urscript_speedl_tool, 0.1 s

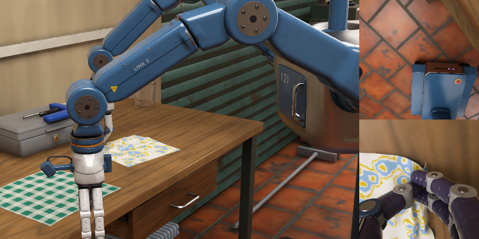R -221 536 1561, -2 100 2, -74 -3 67, 0, tips 0 -4 145, 12 -1 146, -12 0 146. L -160 497 964, 0 100 0, -22 0 98, 126, tips 0 75 145, 12 -74 147, -12 -74 147. Camera 567, 0 29 96, 100 -1 0

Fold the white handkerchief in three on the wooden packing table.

speedl(in_tool([-0.001, -0.001, -0.004, 0.00, 0.00, 0.00]), a=5) # right
rq_move(255) # right
set_thumb([0.000, 0.000, 0.000]) # right
set_index([0.000, 0.000, 0.000]) # right
set_middle([0.000, 0.000, 0.000]) # right
speedl(in_tool([0.000, 0.000, 0.000, 0.00, 0.00, 0.00]), a=5) # left
rq_move(0) # left
set_thumb([0.000, 0.000, 0.000]) # left
set_index([0.000, 0.000, 0.000]) # left
set_middle([0.000, 0.000, 0.000]) # left
